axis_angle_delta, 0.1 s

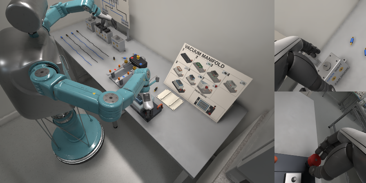R 486 -417 868, 0 0 -100, -29 -96 0, 29, tips 15 25 124, 22 71 126, 4 68 125. L 530 280 1013, 0 0 -100, -100 0 0, 96, tips 15 12 123, 21 -106 124, 4 -106 125. Base. Camera 217 -833 1636, 28 58 -77, 89 -45 -1

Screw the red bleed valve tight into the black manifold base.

right position: 0.0 -0.1 0.1; rotation: 0.00 0.00 1.00 13.6; gripper: 3.9; thumb: 0.0 -0.5 0.0; index: 0.0 0.5 0.0; middle: 0.0 0.6 0.0
left position: 0.0 0.0 0.0
base: 0.0 0.0 0.0
